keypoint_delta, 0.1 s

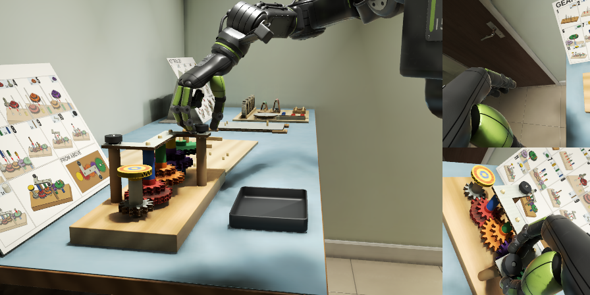R -38 136 878, 0 100 0, -91 0 -42, 34, tips 15 22 124, 24 71 126, 7 71 125, -10 40 66, -21 39 60. L 32 -164 588, 0 100 0, 93 0 36, 96, tips 15 12 123, 21 -106 124, 4 -106 125, -13 -107 122, -28 -104 102. Base. Camera 1108, 0 20 98, 100 0 0

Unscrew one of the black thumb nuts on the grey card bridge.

R499500502499500489501501512t500500500i500500500m500500500r500500500l500500500 L500500500 B500500500
